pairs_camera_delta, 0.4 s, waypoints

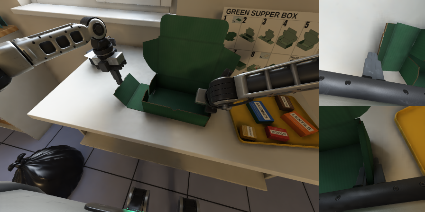R 195 -8 529, 17 14 98, 96 22 -19, 9. L -171 -106 561, 18 66 73, 94 11 -33, 0. Base. Camera 428, 0 -64 -77

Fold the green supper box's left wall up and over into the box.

R: position x=+4 y=+8 z=+8 rotation rx=+0.5 ry=+0.6 rz=-0.6 grip=-1 | L: position x=+22 y=+19 z=+11 rotation rx=-5.3 ry=+13.2 rz=-10.3 | base forward=+0 left=+0 turn_left=-0.1
